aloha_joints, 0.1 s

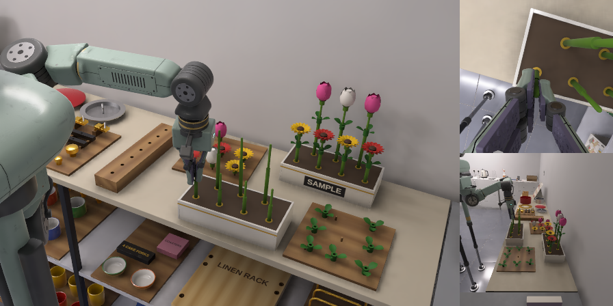R joints -36 110 76 122 73 92 80, 590 -183 128, 13 3 -99, 20 -98 0, 4. Torso joints 602. Base. Camera -257 -557 799, 79 27 -55, 35 -94 4
[-0.626, 1.921, 1.326, 2.128, 1.280, 1.608, 1.397, 0.03, 0.602, 0.000, 0.000, 0.000]

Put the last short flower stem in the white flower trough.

[-0.631, 1.914, 1.328, 2.136, 1.287, 1.598, 1.395, 0.15, 0.602, 0.000, 0.000, 0.000]
